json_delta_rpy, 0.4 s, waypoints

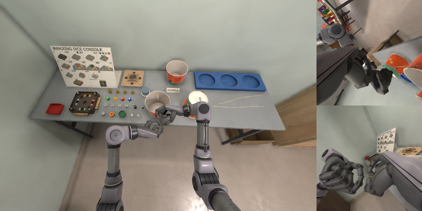R 442 -1 1012, -60 69 -40, 72 69 13, 5, tips 15 32 109, 22 60 110, 5 43 74, -11 40 66, -27 38 60. L 432 -13 1034, 77 -63 -14, 63 68 37, 0, tips 15 -41 108, 21 -49 109, 5 -45 63, -12 -43 56, -28 -40 51. Base. Head 0 62. Camera 224 0 1596, 47 0 -88, 0 -100 0

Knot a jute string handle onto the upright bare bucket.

{"right": {"position": {"x": -7.2, "y": 8.5, "z": -4.6}, "rotation": {"roll": 0.0, "pitch": 0.0, "yaw": 0.2}, "thumb": {"thumb_x": 0.1, "thumb_y": -0.2, "thumb_z": 0.0}, "index": {"index_x": 0.1, "index_y": 0.5, "index_z": -0.5}, "middle": {"middle_x": 0.0, "middle_y": 0.0, "middle_z": 0.1}, "ring": {"ring_x": -0.2, "ring_y": -0.1, "ring_z": 0.0}, "little": {"little_x": -0.2, "little_y": -0.4, "little_z": 0.4}}, "left": {"position": {"x": -0.2, "y": 0.1, "z": 0.0}, "thumb": {"thumb_x": 1.7, "thumb_y": -6.3, "thumb_z": -3.2}, "index": {"index_x": -1.0, "index_y": 6.4, "index_z": -4.3}, "middle": {"middle_x": 0.0, "middle_y": 0.0, "middle_z": -0.1}, "ring": {"ring_x": 0.1, "ring_y": 0.2, "ring_z": -0.2}, "little": {"little_x": 0.2, "little_y": -0.1, "little_z": -0.1}}, "base": {"forward": 0.0, "left": 0.2, "turn_left": 0.0}}
